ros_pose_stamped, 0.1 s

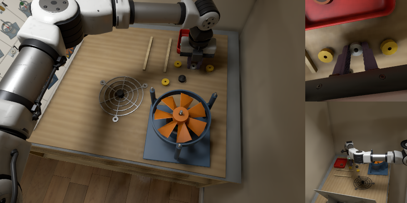R 712 -364 21, 0 0 -100, -11 -99 0, 24. Base. Camera 274 -255 605, 44 7 -90, 2 -100 -6
pose: {position: {x: 0.7122, y: -0.3637, z: 0.0215}, orientation: {x: -0.998, y: 0.055, z: 0.001, w: 0.001}}
gripper: {position: 0.0237}
base: {forward: 0.0000, left: 0.0000, turn_left: 0.000}

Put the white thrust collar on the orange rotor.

pose: {position: {x: 0.7080, y: -0.3622, z: 0.0430}, orientation: {x: -0.998, y: 0.055, z: 0.001, w: 0.000}}
gripper: {position: 0.0002}
base: {forward: 0.0001, left: 0.0000, turn_left: 0.000}
